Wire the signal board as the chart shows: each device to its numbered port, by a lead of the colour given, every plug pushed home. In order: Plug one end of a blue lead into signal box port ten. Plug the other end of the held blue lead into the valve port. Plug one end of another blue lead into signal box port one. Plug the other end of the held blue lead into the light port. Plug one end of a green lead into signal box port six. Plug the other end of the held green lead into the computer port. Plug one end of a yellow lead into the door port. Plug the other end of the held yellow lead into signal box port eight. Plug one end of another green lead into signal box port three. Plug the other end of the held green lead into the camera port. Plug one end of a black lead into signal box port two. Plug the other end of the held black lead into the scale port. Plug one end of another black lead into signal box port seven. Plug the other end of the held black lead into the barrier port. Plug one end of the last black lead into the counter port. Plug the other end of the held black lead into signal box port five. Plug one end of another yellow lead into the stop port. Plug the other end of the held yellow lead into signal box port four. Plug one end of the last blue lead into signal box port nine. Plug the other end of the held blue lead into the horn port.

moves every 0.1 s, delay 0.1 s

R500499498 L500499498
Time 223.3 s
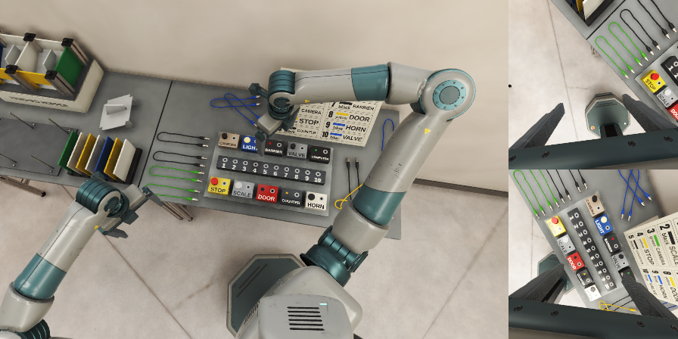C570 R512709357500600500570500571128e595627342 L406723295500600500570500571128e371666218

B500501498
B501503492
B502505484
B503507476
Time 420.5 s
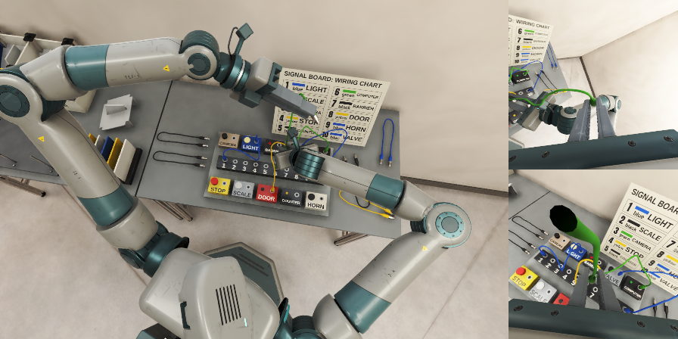C570 R521729358485582555596500527018e605670279 L527638338585551485546415474012e386613333

hold
R500499499
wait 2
R499500500 L496506501503501500500
R498500502 L490514504505502501500
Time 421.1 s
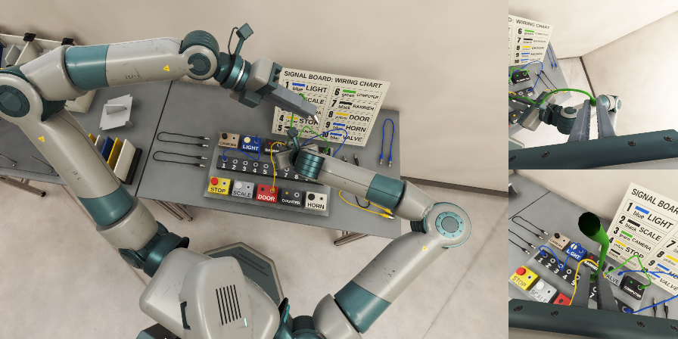C570 R521729358485582555596500527013e605670279 L527638338585551485546415473012e386613333

R497501506 L483525509510503502500
R496501509 L478533513514504504500
R495501511 L473539516517506505500
R494501511 L471543517519507506500
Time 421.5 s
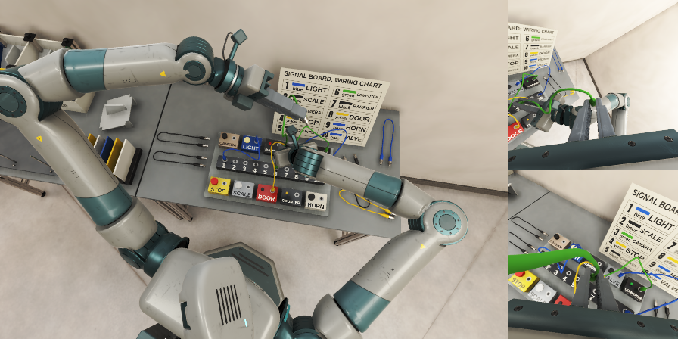C570 R520730361485582555596500527013e604671281 L522646342583554488547420463012e383615334

R494501511 L470545517520508507500
R494502512 L470546517520508508500
R494502512 L470546518520508508500e485511502
R494502512 L470546518520508508500e485512502
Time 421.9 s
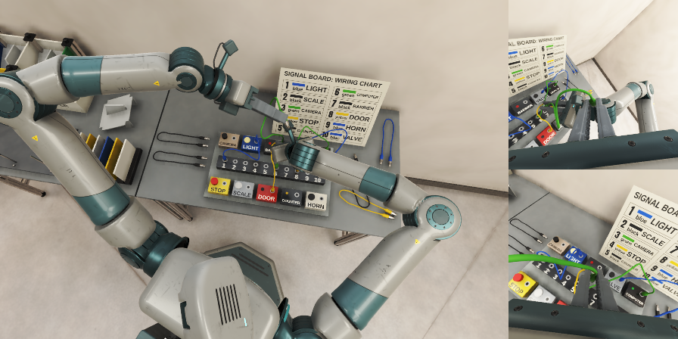C570 R518731365485582555596500527013e601671284 L512661348578562494548434442012e376620336

R495501512 L470547517519509508500e486512503
R494501512 L470547517519509508500
R495501512500501500500 L470547518518510509500
R495501512 L471547517518510509500
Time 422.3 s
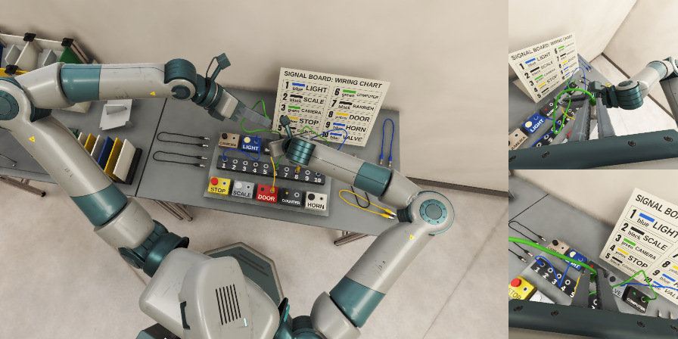C570 R516732369485582555596500527013e599672287 L502676354573568500546452425012e371624336

R495501512 L472548516518511510500
R494501512 L475550515518511510500
R495501512 L479552512517511510500e499513512
R494501512 L485554508517511510500e505511514
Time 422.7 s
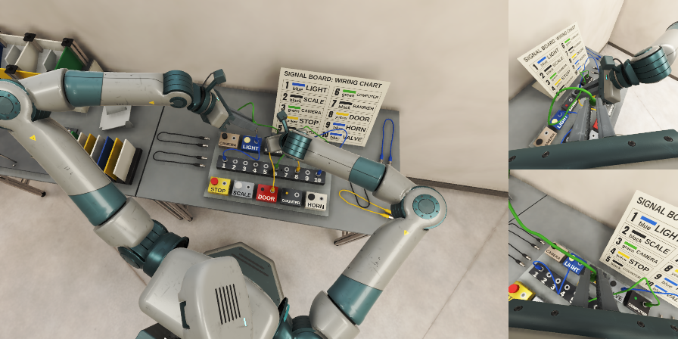C570 R514732374485582555597500526013e596673290 L493692360566575506539472412012e367629338

R495501511 L494555503517511510500e518501515
R495501510 L502555498516511510500e531491514
R496501508 L511554492513509509500e539493520
R497500506 L517551488509507507500e544496523
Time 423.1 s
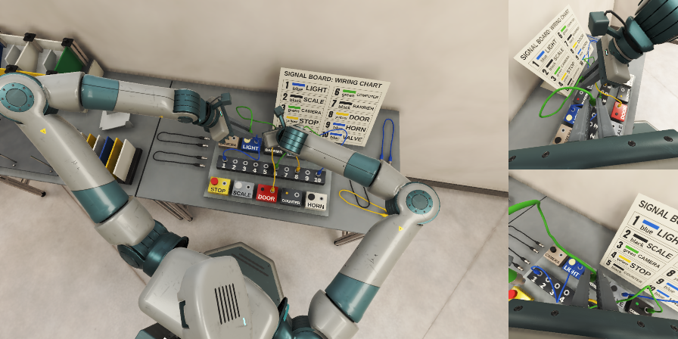C570 R513733378485582555597500526013e593673292 L491711362558580512530493405012e371630342

R498500503 L517543487e537506526
L514533489e526513525
L509519492
hold
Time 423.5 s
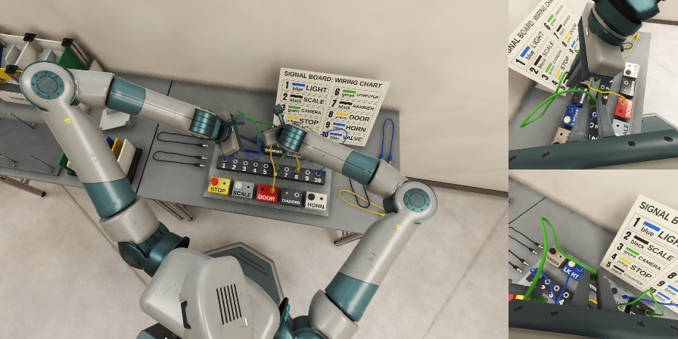C570 R512734379485582555597500526013e591674294 L497725359555582515526500403012e383630349

L502502497
hold
hold
hold
